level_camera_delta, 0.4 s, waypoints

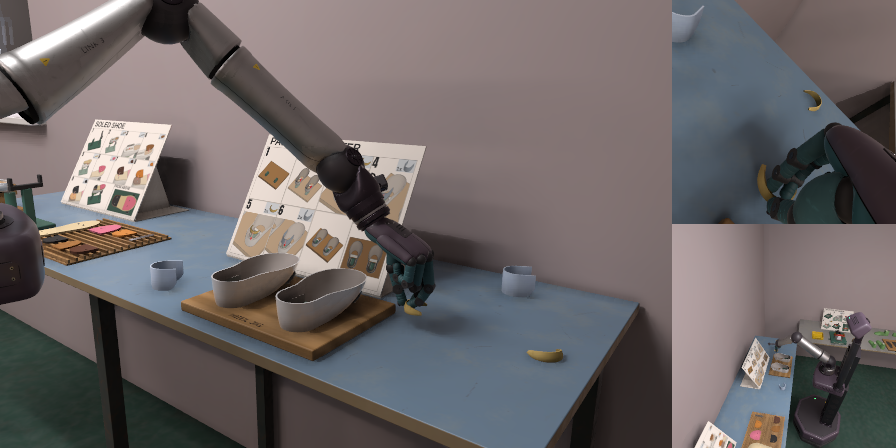R 117 336 843, 0 100 0, 90 0 -44, 2, tips 15 38 125, 24 54 126, 6 55 126, -10 41 61, -21 40 55. Base. Camera 1160, 0 24 97, 100 0 0

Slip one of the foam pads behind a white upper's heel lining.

R456437505502472507498t500507498i499497498m500497498r500500500l500500501 B500500500
